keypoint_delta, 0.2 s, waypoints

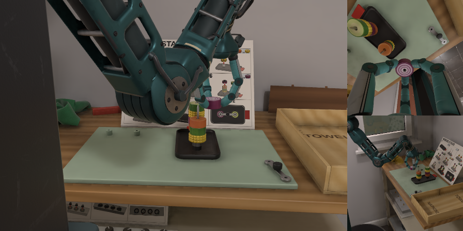R 87 169 697, 0 100 0, 27 0 -96, 35, tips 0 -27 152, 21 12 152, -23 13 152. Camera 331, 0 28 96, 100 0 0

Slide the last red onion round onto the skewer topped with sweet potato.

R489496527501499485497499514t500513495i485491493m516490493
